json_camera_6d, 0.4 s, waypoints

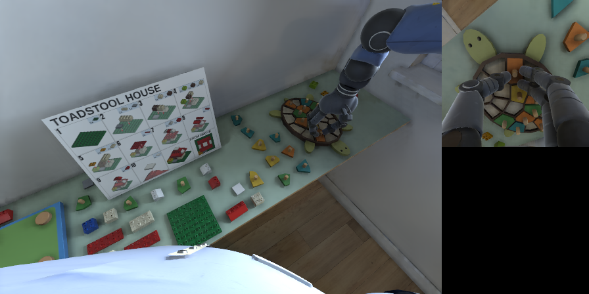R 382 -64 740, 0 58 81, -100 -7 5, 14, tips 0 -20 176, 15 17 177, -15 15 177. Base. Camera 614, -1 -58 -82
{"arm": {"position": [0.382, -0.064, 0.740], "rotation": [-0.091, 0.810, -0.580, -0.996, -0.073, 0.054], "gripper": 0.014, "thumb": [0.000, -0.020, 0.176], "index": [0.015, 0.017, 0.177], "middle": [-0.015, 0.015, 0.177]}, "base": [0.000, 0.000, 0.000]}

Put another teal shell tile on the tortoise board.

{"arm": {"position": [0.374, -0.084, 0.714], "rotation": [-0.086, 0.811, -0.579, -0.996, -0.067, 0.054], "gripper": 0.017, "thumb": [0.000, -0.020, 0.176], "index": [0.015, 0.019, 0.178], "middle": [-0.015, 0.018, 0.178]}, "base": [0.000, 0.000, 0.000]}
